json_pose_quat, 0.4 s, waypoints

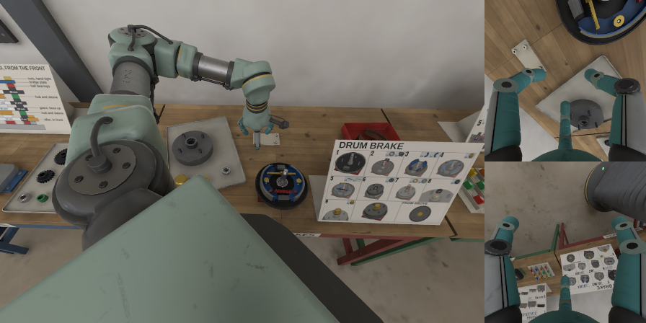R 363 -405 459, 0 0 -100, 0 100 0, 142, tips 0 -82 147, 71 41 147, -71 41 147. L 428 371 181, 14 6 -99, -66 -73 -14, 68, tips 0 42 147, 36 -21 147, -36 -21 147. Base. Head 48 54. Camera 74 54 683, 39 44 -81, 74 -67 0
{"right": {"position": [0.363, -0.405, 0.459], "rotation": [0.000, -0.001, -1.000, -0.001], "gripper": 0.142, "thumb": [0.000, -0.082, 0.147], "index": [0.071, 0.041, 0.147], "middle": [-0.071, 0.041, 0.147]}, "left": {"position": [0.428, 0.371, 0.181], "rotation": [0.054, -0.930, 0.360, -0.054], "gripper": 0.068, "thumb": [0.000, 0.042, 0.147], "index": [0.036, -0.021, 0.147], "middle": [-0.036, -0.021, 0.147]}, "base": [0.000, 0.000, 0.000], "head": [0.836, 0.942]}

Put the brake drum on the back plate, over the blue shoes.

{"right": {"position": [0.363, -0.405, 0.460]}, "left": {"position": [0.339, 0.516, 0.167], "rotation": [0.020, -0.930, 0.365, -0.020], "index": [0.036, -0.021, 0.146], "middle": [-0.036, -0.021, 0.146]}}
